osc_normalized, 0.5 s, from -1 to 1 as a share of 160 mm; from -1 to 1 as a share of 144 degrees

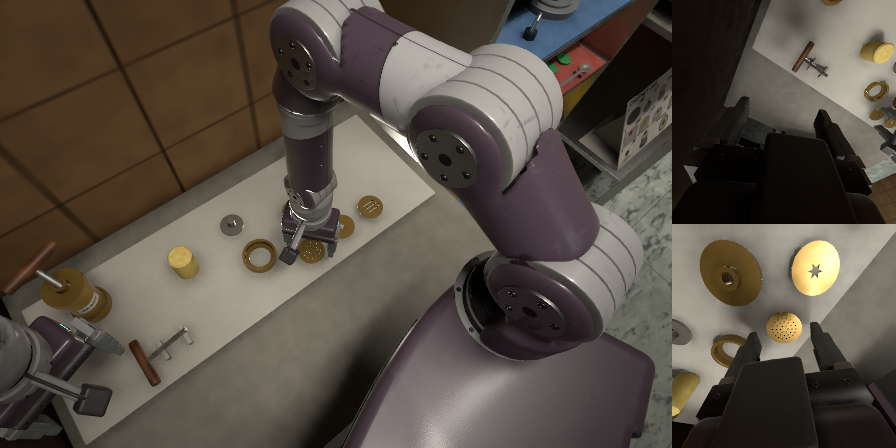R 367 -252 54, -1 0 -100, -95 -32 1, 72. L 459 131 262, 0 0 -100, 0 -100 0, 94. Base. Camera 185 44 822, 19 -42 -89, -86 -50 5

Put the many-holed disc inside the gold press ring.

[-0.001, 0.004, -0.105, 0.001, -0.001, 0.000, -0.53, 0.000, 0.000, 0.000, 0.000, 0.000, 0.000, -1.00, 0.000, 0.000, 0.000]
